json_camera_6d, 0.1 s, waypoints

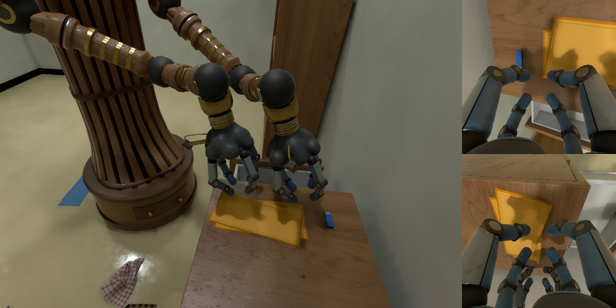R 25 82 653, 25 86 45, 77 -45 44, 50, tips 0 -35 179, 35 0 179, 0 35 179, -34 0 179. L 191 97 632, 33 85 40, -79 48 -39, 49, tips 0 34 179, 35 0 179, 0 -34 179, -34 0 179. Camera 817, 1 -79 -62
{"right": {"position": [0.025, 0.082, 0.653], "rotation": [-0.584, -0.235, 0.777, 0.773, -0.454, 0.444], "gripper": 0.050, "thumb": [0.000, -0.035, 0.179], "index": [0.035, 0.000, 0.179], "middle": [0.000, 0.035, 0.179], "ring": [-0.034, 0.000, 0.179]}, "left": {"position": [0.191, 0.097, 0.632], "rotation": [0.525, 0.191, -0.830, -0.785, 0.485, -0.385], "gripper": 0.049, "thumb": [0.000, 0.034, 0.179], "index": [0.035, 0.000, 0.179], "middle": [0.000, -0.034, 0.179], "ring": [-0.034, 0.000, 0.179]}}

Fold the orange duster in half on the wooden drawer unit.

{"right": {"position": [0.023, 0.081, 0.637], "rotation": [-0.583, -0.353, 0.732, 0.785, -0.476, 0.397], "gripper": 0.051, "thumb": [0.000, -0.036, 0.179], "index": [0.034, 0.000, 0.179], "middle": [0.000, 0.036, 0.180], "ring": [-0.035, 0.000, 0.179]}, "left": {"position": [0.192, 0.099, 0.617], "rotation": [0.562, 0.319, -0.763, -0.781, 0.507, -0.364], "gripper": 0.049, "thumb": [0.000, 0.033, 0.179], "index": [0.035, 0.000, 0.179], "middle": [0.000, -0.035, 0.179], "ring": [-0.035, 0.000, 0.179]}}
